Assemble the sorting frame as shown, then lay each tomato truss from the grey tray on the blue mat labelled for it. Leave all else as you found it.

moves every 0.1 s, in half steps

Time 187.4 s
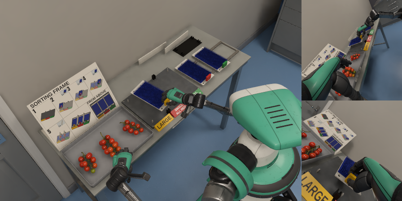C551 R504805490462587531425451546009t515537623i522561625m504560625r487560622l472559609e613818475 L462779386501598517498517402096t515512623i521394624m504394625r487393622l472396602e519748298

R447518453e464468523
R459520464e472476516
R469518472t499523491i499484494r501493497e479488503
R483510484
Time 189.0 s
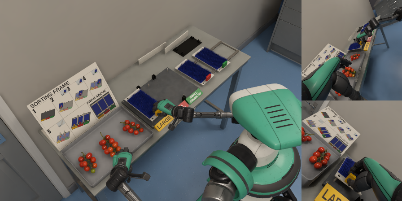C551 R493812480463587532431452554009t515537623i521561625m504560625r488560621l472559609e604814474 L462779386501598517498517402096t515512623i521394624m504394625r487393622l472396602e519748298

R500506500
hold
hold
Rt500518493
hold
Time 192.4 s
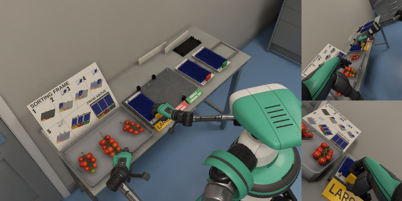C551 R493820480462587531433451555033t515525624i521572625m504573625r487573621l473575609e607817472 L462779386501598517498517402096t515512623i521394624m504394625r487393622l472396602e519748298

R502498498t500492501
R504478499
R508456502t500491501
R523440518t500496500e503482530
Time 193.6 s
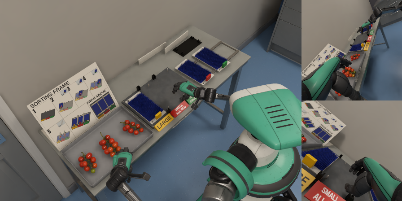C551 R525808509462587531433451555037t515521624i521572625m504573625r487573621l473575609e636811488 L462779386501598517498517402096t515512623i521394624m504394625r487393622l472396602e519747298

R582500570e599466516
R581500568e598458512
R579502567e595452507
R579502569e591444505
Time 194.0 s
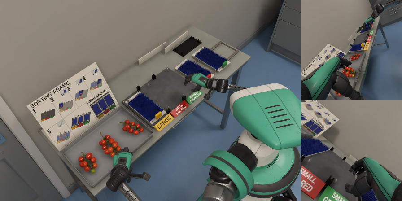C551 R543808524462587531433451555037t515521624i521572625m504573625r487573621l473575609e658802492 L462779386501598517498517402096t515512623i521394624m504394625r487393622l472396602e519747298

R579502569e588434502
R580500570
R583498568
R576498561
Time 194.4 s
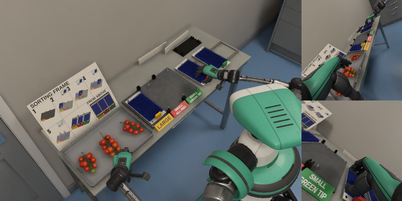C551 R560808539462587531433451555037t515521624i521572625m504573625r487573621l473575609e676785492 L462779386501598517498517402096t515512623i521394624m504394625r487393622l472396602e519747298

R566496552
R553496545500502500500e533440491
R543498537
R531500526500500500500
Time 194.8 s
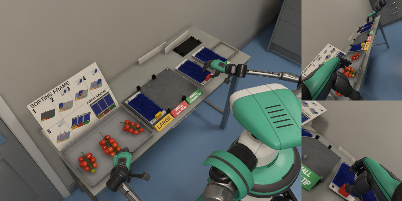C551 R571807549462587531433450555037t515521624i521572625m504573625r487573621l473575609e684772490 L462779386501598517498517402096t515512623i521394624m504394625r487393622l472396602e519747298

R514500511
hold
hold
hold
hold
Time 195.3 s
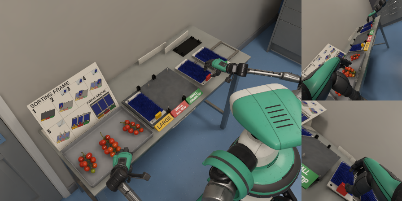C551 R572807549461587531433450555037t515521624i521572625m504573625r487573621l473575609e685771489 L462779386501598517498517402096t515512623i521394624m504394625r487393622l472396602e519747298

R501500496500504500500
R500498492500508500500
hold
hold
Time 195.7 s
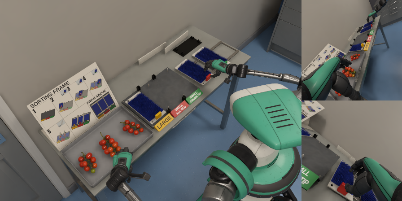C551 R572807548463587533435450558037t515521624i521572625m504573625r487573621l473575609e685774488 L462779386501598517498517402096t515512623i521394624m504394625r487393622l472396602e519747298

hold
hold
R501518504502498498500
R502538509505496497500e497500503
R503544507504496499500e498510500
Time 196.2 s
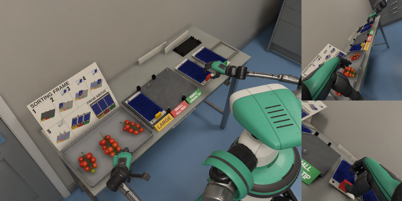C551 R572812550463587534433450555037t515521624i521572625m504573625r487573621l473575609e685774489 L462779386501598517498517402096t515512623i521394624m504394625r487393622l472396602e519747298

R502542502e497524495
R500538500500498500500e497528493
R500530500
R500516500
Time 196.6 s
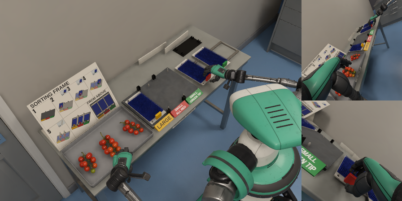C551 R572820550463586534433450554037t515521624i521572625m504573625r487573621l473575609e684779488 L462779386501598517498517402096t515512623i521394624m504394625r487393622l472396602e519748298

hold
hold
R500500498t500502500i500497500m500497500r500497500l500498500
Rt500507500i500491500m500492500r500492500l500492500
R500500498t500511500i500488500m500488500r500488500l500489500
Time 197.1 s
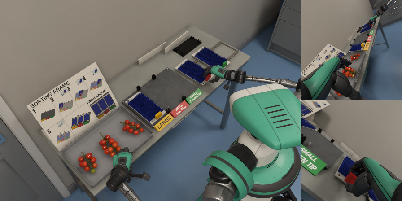C551 R572820550463586534433450554027t515525624i521567626m504567625r487568622l472570609e684780487 L462779386501598517498517402096t515512623i521394624m504394625r487393622l472396602e519748298

Rt500510500i500488500m500488500r500488500l500488500
Rt500510500i500496500m500495500r500495500l500495500
R500500498t500500499i500497499m500500499r500499500l500494500
Rt501508497i500493497m501499498r501497499
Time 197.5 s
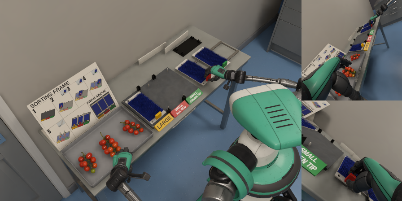C551 R572820549463586534433450554014t515533624i521561626m504561625r487561622l472560609e684780487 L462779386501598517498517402096t515512623i521394624m504394625r487393622l472396602e519748298

R500498498t502518492i499486495m501494497r501496498
R500484500t503526489i499484494m500493497r501495498
R500466500i499485494
R500452500t503525489i499483493m500492497r500497499l500498500
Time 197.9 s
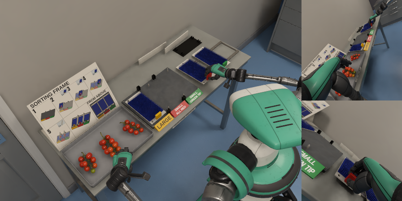C551 R572816549463587533433450555009t516536622i521560625m504559624r488559621l472558609e685777488 L462779386501598517498517402096t515512623i521394624m504394625r487393622l472396602e519748298

R500444500i499482493
R500450500502500500500t502524490r500497499
R500464500
R502480500
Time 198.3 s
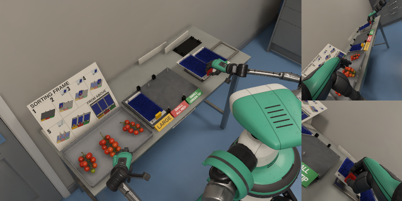C551 R572807549463587534433450555009t516536622i521560625m504559624r488559621l472556609e685771489 L462779386501598517498517402096t515512623i521394624m504394625r487393622l472396602e519748298

hold
Rt501522490m501493497
hold
Rt500521491i500483493
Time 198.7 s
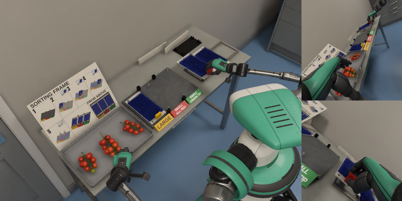C551 R572807549463587534433450555009t516536622i521560625m504559624r488559621l472556609e685771489 L462779386501598517498517402096t515512623i521394624m504394625r487393622l472396602e519748298

hold
R497498497
R482494488
R467488476e483484519
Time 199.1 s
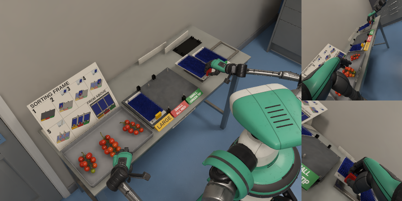C551 R570806548463587534433450555009t516536622i522559625m505559625r488559621l472556609e685769490 L462779386501598517498517402096t515512623i521394624m504394625r487393622l472396602e519748298

R460486468e478516515
R457488463e475552509
R452490458502500502500e468570507
R441492454
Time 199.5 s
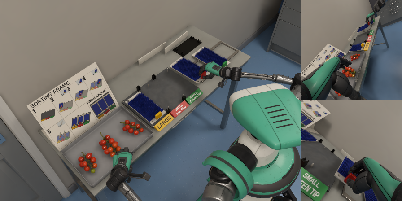C551 R560804539463587534433450555009t516536622i522559625m505559625r488559621l472556609e679778493 L462779386501598517498517402096t515512623i521394624m504394625r487393622l472396602e519748298

R427498442502498502500
R418498436
R416498436500498502500
R418498436500498502500
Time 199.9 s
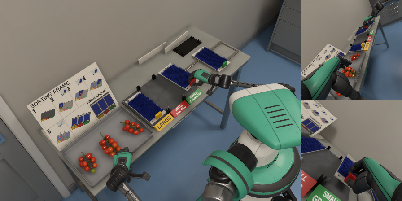C551 R542805525462587533432450554009t516536622i523559625m505559625r488560621l472556609e662797494 L462779386501599517498517402096t515512623i521394624m504394625r487393622l472396602e519748298

R421500435500498502500
R422502437e411540496
R427504442e417530493
R435508450502498502500
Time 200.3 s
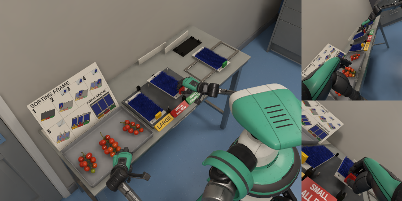C551 R526806512462587532432450554009t516536622i523559625m505559625r488559621l472556609e642806492 L462779386501599517498517402096t515512623i521394624m504394625r487393622l472396602e519748298

R447516455
R457518463
R465516472t500521492i498484494m500492496
R479510483
